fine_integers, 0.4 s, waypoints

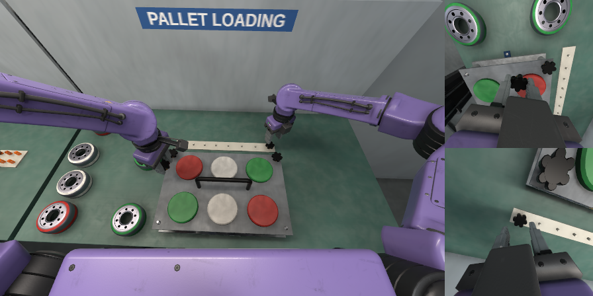R 538 -208 77, -1 -1 -100, -45 89 0, 44. L 370 186 159, 0 0 -100, 94 -34 0, 34. Base. Head 0 57. Camera 120 1 646, 54 0 -84, 0 -100 0
53775,-20782,7651,7237,-30503,69,4373,36979,18580,15902,25708,18031,-7,3372,0,0,0,8,9991

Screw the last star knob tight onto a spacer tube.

53146,-20569,2777,7438,-30531,86,4373,36687,19108,15016,25596,18282,-41,2073,-2,0,1,8,9986
